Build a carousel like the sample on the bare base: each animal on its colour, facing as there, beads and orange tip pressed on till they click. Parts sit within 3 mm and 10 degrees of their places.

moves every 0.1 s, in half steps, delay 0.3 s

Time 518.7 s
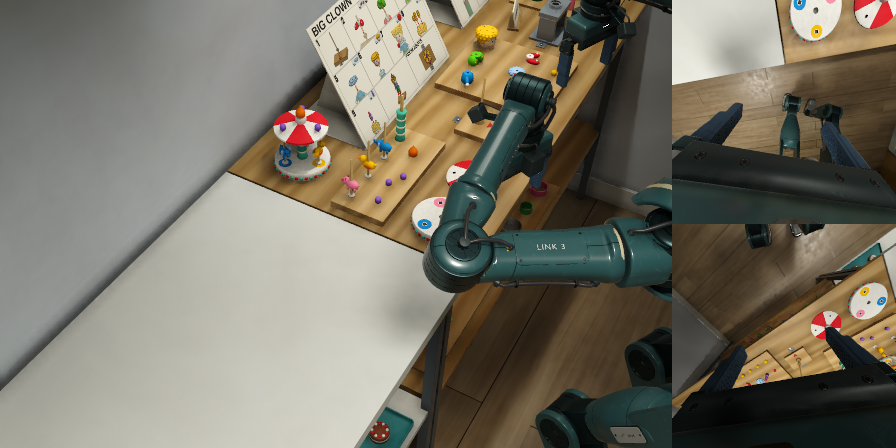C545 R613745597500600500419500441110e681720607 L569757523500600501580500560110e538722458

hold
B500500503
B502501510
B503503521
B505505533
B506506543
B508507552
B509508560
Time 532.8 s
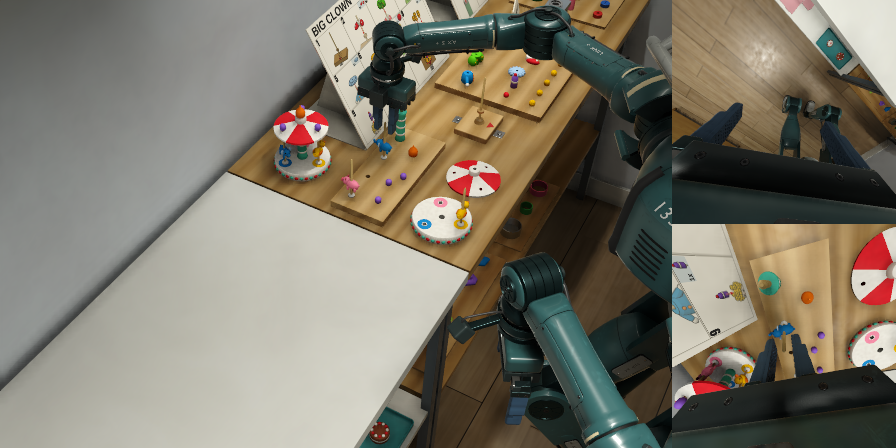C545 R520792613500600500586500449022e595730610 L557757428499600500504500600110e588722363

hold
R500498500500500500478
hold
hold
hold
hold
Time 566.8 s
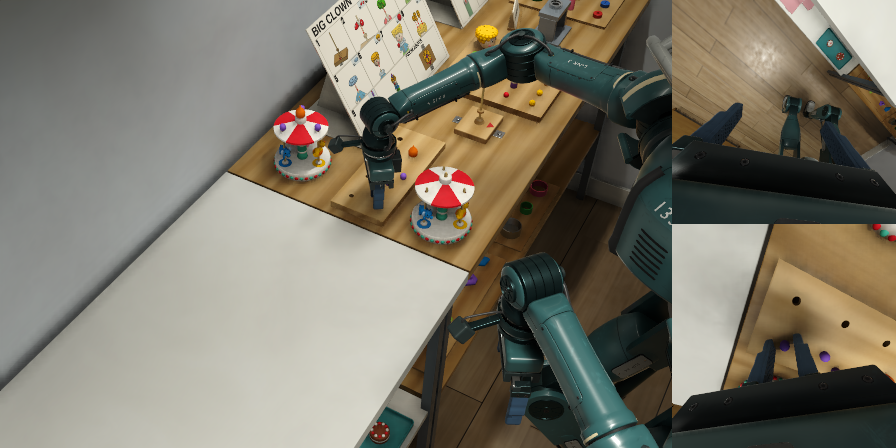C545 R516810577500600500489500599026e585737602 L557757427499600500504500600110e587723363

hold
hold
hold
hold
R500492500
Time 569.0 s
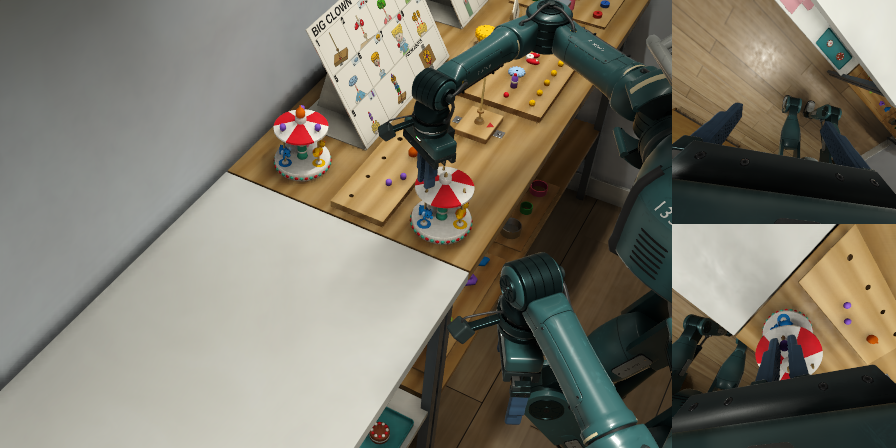C545 R538783561500600500453500588012e595727610 L557757428499600500504500600110e587723363

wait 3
R499502498
R499506498
R501512497
R502514499
R502510499
hold
hold
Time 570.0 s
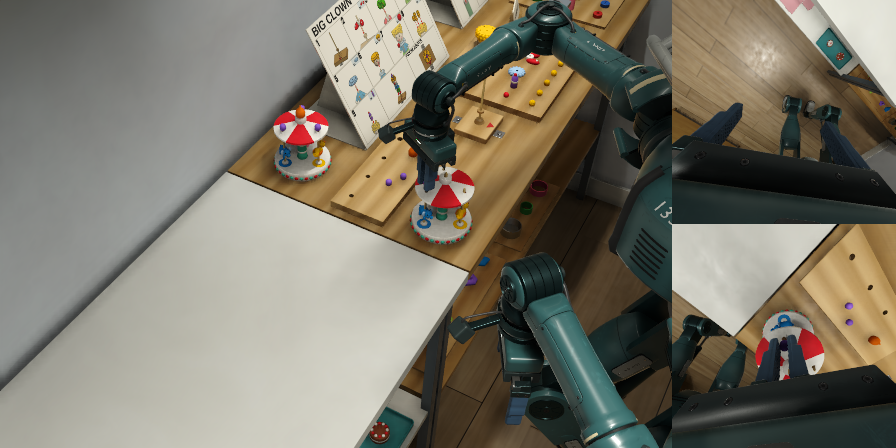C545 R538784561500600500453500588012e595727610 L557757427499600500504500600110e587723363

hold
R501510497
R501516497
R501514497
hold
hold
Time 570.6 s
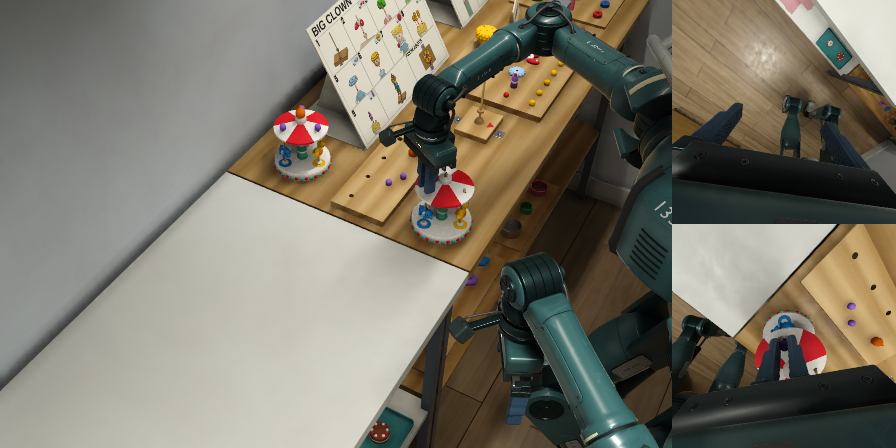C545 R538786560500600500453500589012e595728610 L557757427499600500504500600110e587723363

R500506500
R500502500500500500515
R499502498500500500510
hold
hold
R500496500
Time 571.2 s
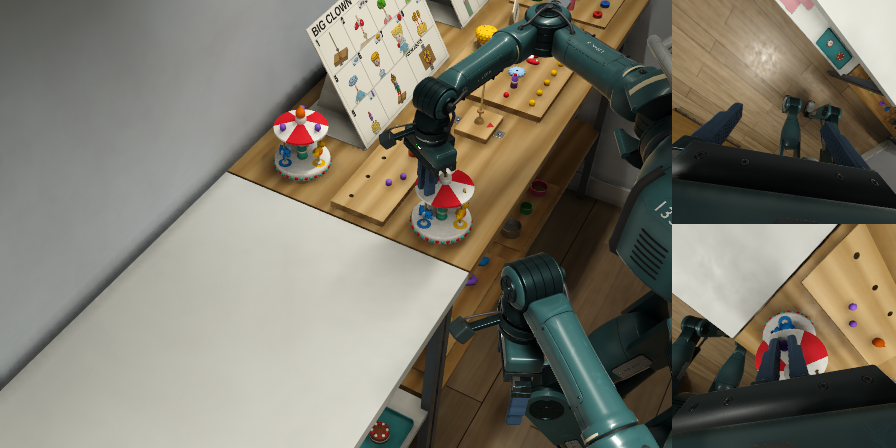C545 R538786560499600500453500588012e595728610 L557757427499600500504500600110e587723363

R501486502
R498472505500500500504
R490462522500506500500
R476462541500516500500
R463490566500530500500
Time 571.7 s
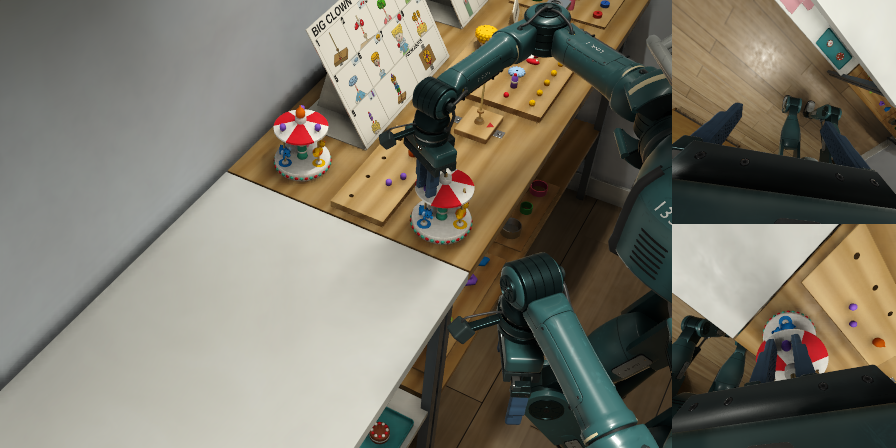C545 R538785560499600500453500588022e595728610 L557757427499600500504500600110e587723363

R455524584500544500500
R452550592500552500500
R452558587500552500500
R460568575502546499500
R471574560502538499500
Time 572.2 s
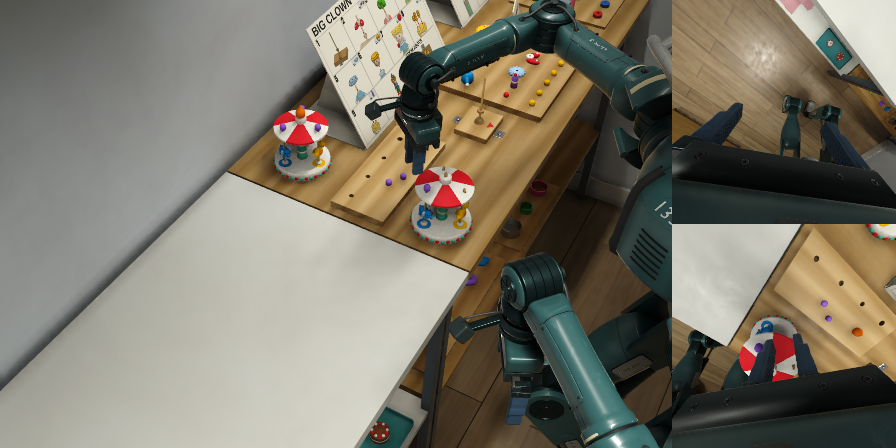C545 R532781573500600500472500596026e597727611 L557757427499600500504500600110e587723363

R482566536501524502500
R491552515501510502500e491510495
R495534504 Le502496499
R496520502
R498510501
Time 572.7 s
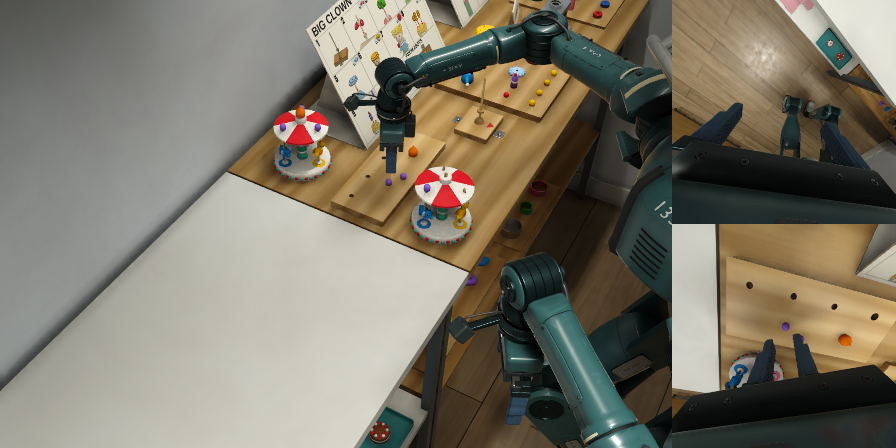C545 R523799591500600500510500600026e594733609 L557757428499600500504500600110e587723363

hold
hold
hold
R504514498
R504528498
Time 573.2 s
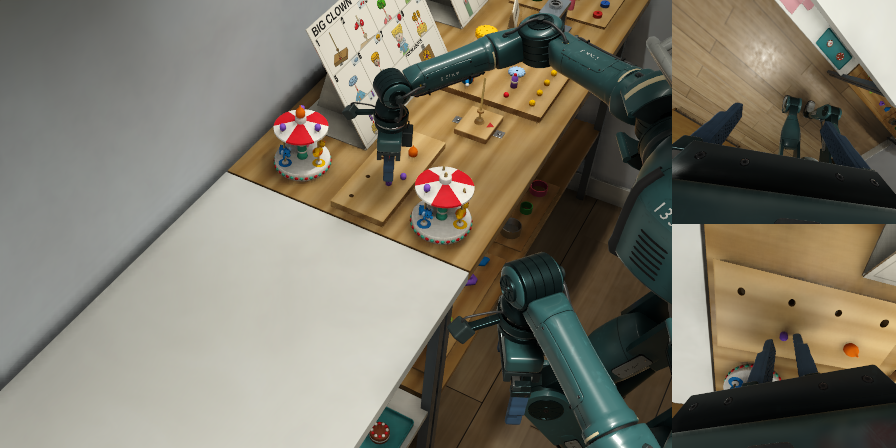C545 R522803591500600500510500600026e593733609 L557757427499600500504500600110e588722363

R502534499
R500526500
R498514501
hold
hold
R500500500500500500474
